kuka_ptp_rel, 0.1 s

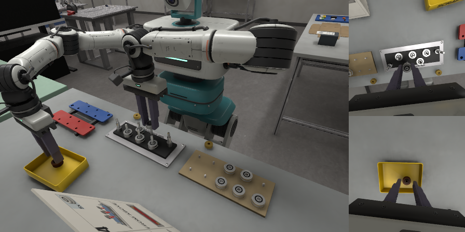R joints 102 21 -101 59 -77 90 -142, 594 -169 44, 1 0 -100, -3 -100 0, 42. L joints 113 20 -96 108 112 -86 -95, 359 30 83, -1 0 -100, -1 -100 0, 30. Torso joints 265. Base. Camera 741 391 492, -66 -46 -60, -54 84 -5

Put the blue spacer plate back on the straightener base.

R: PTP_REL {A1 1.41, A2 2.88, A3 0.11, A4 4.56, A5 0.39, A6 0.49, A7 5.98}
R: GRIP(72.0)
L: PTP_REL {A1 -0.58, A2 -0.07, A3 -0.42, A4 0.27, A5 -0.72, A6 0.50, A7 0.22}
L: GRIP(0.0)
